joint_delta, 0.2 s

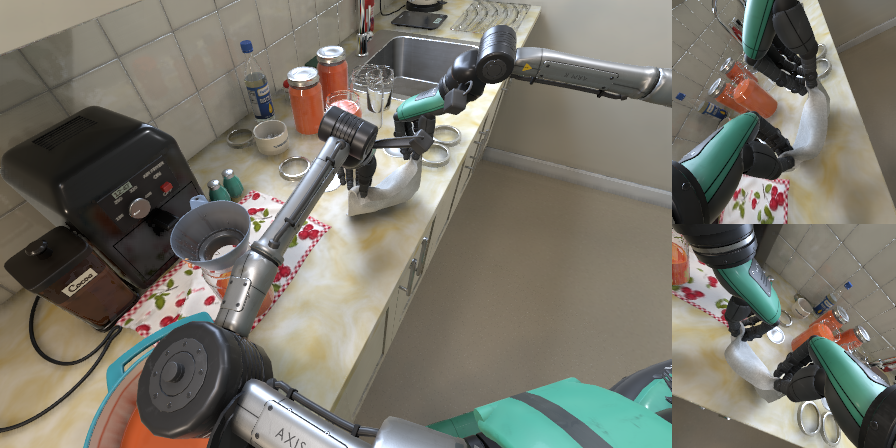R joints 97 15 -83 74 -100 63 -162, 581 75 165, -1 -1 -100, 73 68 -1, 0, tips 15 37 125, 22 52 126, 4 51 125, -13 47 122, -28 49 109. L joints 75 53 -63 103 66 -70 26, 556 180 125, -1 1 -100, -93 36 1, 2, tips 15 -36 125, 21 -52 126, 4 -53 126, -13 -48 122, -27 -49 109. Torso joints 288. Camera 99 322 576, 64 -11 -76, -25 -97 -7

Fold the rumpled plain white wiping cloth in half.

R518514483561456519624500t502520493i498488495m501494497r500500500l500501500 L508513517494550496438498t502480493i499510496m500506497r500500500
